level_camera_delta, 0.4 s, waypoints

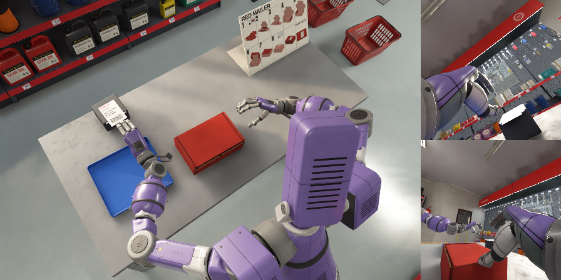R 212 1089 632, -79 43 -43, -56 -79 24, 78, tips 15 0 124, 21 93 125, 4 93 125, -12 94 122. L -263 1078 563, -53 47 71, 29 88 -36, 36, tips 15 -21 124, 21 -73 125, 4 -72 125, -13 -73 122. Base. Camera 1235, 5 90 43, 100 -6 0

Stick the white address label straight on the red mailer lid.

R500500500500500500501t500500500i500500500m500500500r500500500 L478504523500496503501t500499500i500500500m500500500r500499500 B500500500
